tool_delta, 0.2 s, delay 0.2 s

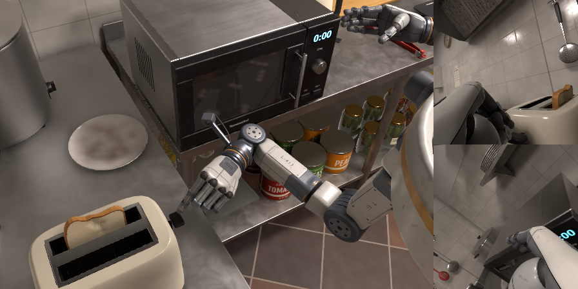R 336 503 858, -88 1 -47, -47 -3 88, 96, tips 15 -12 123, 21 106 124, 4 106 125, -13 107 122, -28 104 102. L -61 687 490, -66 51 -56, 1 74 67, 0, tips 21 -44 80, 18 -48 125, 6 -43 75, -10 -40 66, -22 -39 60. Camera 872, 0 72 70, 100 -1 0

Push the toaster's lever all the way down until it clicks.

R500500500 L484530524500500500500t500499500i500500500m500500500r500499500l500500500
